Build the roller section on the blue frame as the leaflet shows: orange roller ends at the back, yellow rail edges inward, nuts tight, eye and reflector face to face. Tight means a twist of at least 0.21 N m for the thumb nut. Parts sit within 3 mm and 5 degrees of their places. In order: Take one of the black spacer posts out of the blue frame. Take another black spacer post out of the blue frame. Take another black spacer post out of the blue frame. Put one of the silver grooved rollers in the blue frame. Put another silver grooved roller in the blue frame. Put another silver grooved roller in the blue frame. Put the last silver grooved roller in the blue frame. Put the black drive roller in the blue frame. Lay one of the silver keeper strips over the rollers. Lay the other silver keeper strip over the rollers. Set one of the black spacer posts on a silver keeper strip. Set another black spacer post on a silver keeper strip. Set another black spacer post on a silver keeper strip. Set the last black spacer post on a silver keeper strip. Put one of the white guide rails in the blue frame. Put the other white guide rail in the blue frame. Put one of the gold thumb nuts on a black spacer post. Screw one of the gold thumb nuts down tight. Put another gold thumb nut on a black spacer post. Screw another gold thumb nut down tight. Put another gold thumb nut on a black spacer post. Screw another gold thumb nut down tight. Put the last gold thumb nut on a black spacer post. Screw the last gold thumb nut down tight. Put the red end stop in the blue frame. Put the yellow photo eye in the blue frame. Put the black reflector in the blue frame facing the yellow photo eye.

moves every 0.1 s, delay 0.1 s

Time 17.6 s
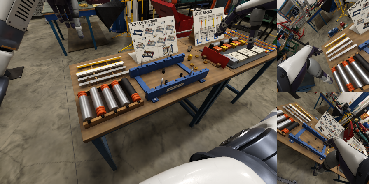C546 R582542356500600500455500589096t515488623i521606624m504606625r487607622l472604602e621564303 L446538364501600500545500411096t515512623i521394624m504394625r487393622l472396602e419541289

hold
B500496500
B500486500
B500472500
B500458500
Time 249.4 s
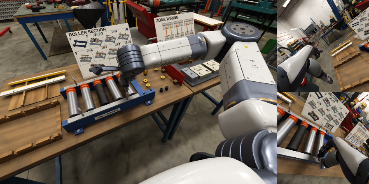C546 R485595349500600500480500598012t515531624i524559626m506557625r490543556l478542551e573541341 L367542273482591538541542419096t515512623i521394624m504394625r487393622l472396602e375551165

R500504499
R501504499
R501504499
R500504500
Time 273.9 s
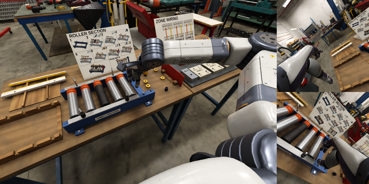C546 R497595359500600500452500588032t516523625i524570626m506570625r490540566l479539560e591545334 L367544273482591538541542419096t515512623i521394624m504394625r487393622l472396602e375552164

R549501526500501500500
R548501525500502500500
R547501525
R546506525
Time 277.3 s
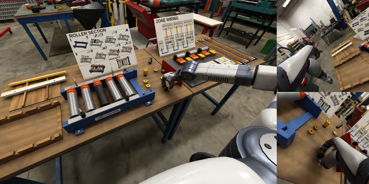C547 R544631385500600500455500589032t516523625i524570626m506570625r490540566l479539560e615556312 L367543273482591538541542419096t515512623i521394624m504394625r487393622l472396602e375552164

R500502500
hold
hold
Rt499506500i500493500m500495500
hold
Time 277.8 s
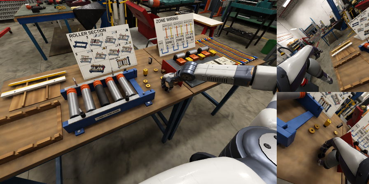C546 R544632385501600500455501589032t516523625i524570626m506570625r490540566l479539560e615556313 L367543273482591538541542419096t515512623i521394624m504394625r487393622l472396602e375552164

Rt500506500i500493500m500494500
Rt500506500i499493500m500494500
Rt500505500i500493500m500494500
Rt500505500i500493500m500494500
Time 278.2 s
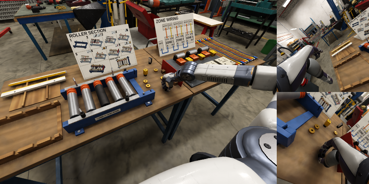C546 R544632385501600500455501589017t515530625i524562626m506564626r490540566l479539560e615556313 L367543273482591538541542419096t515512623i521394624m504394625r487393622l472396602e375552164

Rt500503499i500497499m500499499
Rt501508497i499497498m500498498r500500499l500500499
Rt501512496i498496498m499496498r500500497l500500497
Rt502514496i498494498m499494498l501500497
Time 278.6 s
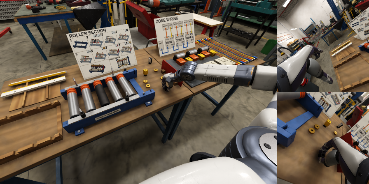C546 R544632385501600500455501589014t515531625i524558626m507561626r490540566l479539560e615556313 L367543273482591538541542419096t515512623i521394624m504394625r487393622l472396602e375552164

Rt501508498i499495499m500495499r500500497
Rr500500497l501500497
R500498500m500496498r500500497e501505498 Le497506504
R500495500i499495498r500500497
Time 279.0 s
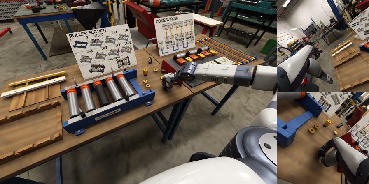C546 R544632385501600500455501589012t515533624i524559626m506561626r490540563l480539557e615556313 L367543273482591538541542419096t515512623i521394624m504394625r487393622l472396602e375552164

R500490501r500500497l500500498
R500484501
R499480500
R497476500r500501498l500501499
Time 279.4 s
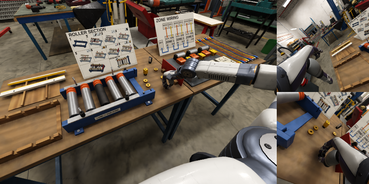C547 R544628385501600500455501589012t515532624i524558626m506561625r490540560l479539554e616556311 L367542273482591538541542419096t515512623i521394624m504394625r487393622l472396602e375552165

R493472500
R487468500
R480464499r499501499l500501499
R475461500
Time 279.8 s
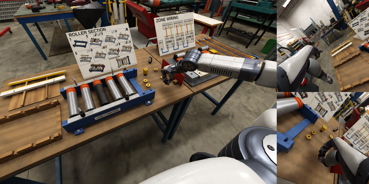C546 R542616385500600500455500589012t515533624i524558626m506561625r490540558l479540553e616555311 L367542273482591538541542419096t515512623i521394624m504394625r487393622l472396602e375552165

R469462499
R463468497500499501500t500508498r500502499l500501499
R458476495500498501500e479492523
R454482495500497500500 Le500500500
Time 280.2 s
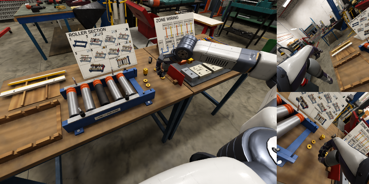C546 R530602385500600500455500589012t515532624i524558626m506561625r490541557l478541552e611553317 L367542273482591538541542419096t515512623i521394624m504394625r487393622l472396602e375552165

R452488496500497500500e470493527
R452494496500497500500
R452495496500497500500
R453497495500497500500
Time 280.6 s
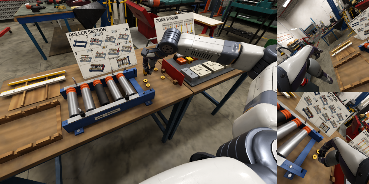C547 R511596383500600500451500587012t515532624i524558626m506561625r490543556l478542551e600551328 L367542273482591538541542419096t515512623i521394624m504394625r487393622l472396602e375552165

R452497494500497500500e464495522
R450498494500496500500
R448497495500496500500
R448495496500497500500
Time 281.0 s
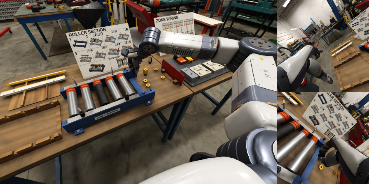C546 R492595381500600500447500585012t515532624i524558626m506561625r490543556l478542551e585549337 L367542273482591538541542419096t515512623i521394624m504394625r487393622l472396602e375552165

R448495497501497501500e455494515
R449496497501497501500 Le500499500
R450497498500497500500
R450497497500496500500
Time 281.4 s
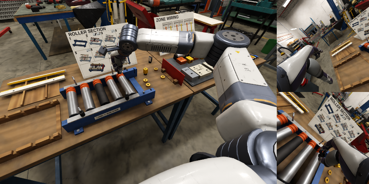C547 R471593379500600500444500583012t515532624i524558626m506561625r490543556l478542551e568546343 L367541273482591538541542419096t515512623i521394624m504394625r487393622l472396602e374552165

R451498496500496500500
R450497495500497501500
R450498495500497501500
R451498495501497500500
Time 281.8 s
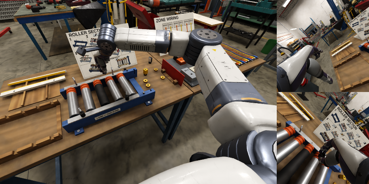C547 R452593378500600499440501580012t515532624i524558626m506561625r490543556l478542551e549546346 L367542273482591538541542419096t515512623i521394624m504394625r487393622l472396602e375552165

R452498496501497500500t501510497i499495498m500495498
R453498495501497500500
R455500496500497501500e456499490
R458501497500497501500t501511497i499494498 Le500500500
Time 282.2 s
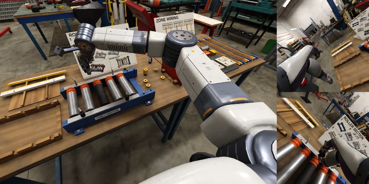C546 R432592376500600500436501577012t515533624i524558625m506561625r490543556l478542551e530547344 L367542273482591538541542419096t515512623i521394624m504394625r487393622l472396602e375552165

R464503500t502512497m500494498
R470505500501499500500
R478510500501499500500
R483508499
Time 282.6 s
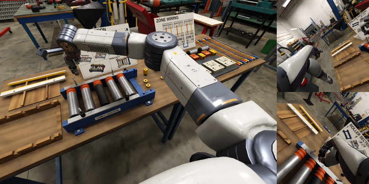C546 R417593376500600499434501575011t515533624i524558625m506561625r490543556l478542551e515547339 L367542273482591538541542419096t515512623i521394624m504394625r487393622l472396602e375552165

R488508498
R492505498
R496502500
hold
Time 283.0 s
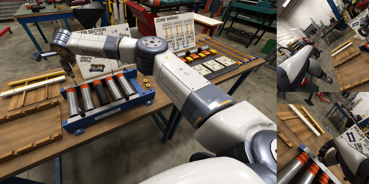C547 R412596375500600500433500575011t515533625i524558625m506561625r490543556l478542551e509549337 L367542273482591538541542419096t515512623i521394624m504394625r487393622l472396602e375552165

hold
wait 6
R500500499
hold
R500501499
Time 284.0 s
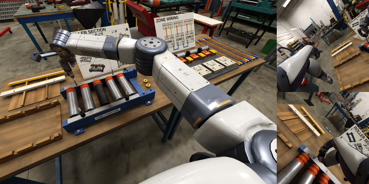C546 R411596375500600500434500575011t515533625i524558625m506561625r490543556l478542551e509549337 L367542273482591538541542419096t515512623i521394624m504394625r487393622l472396602e375552165

R500502500
R500503500
R500503500
R500503500
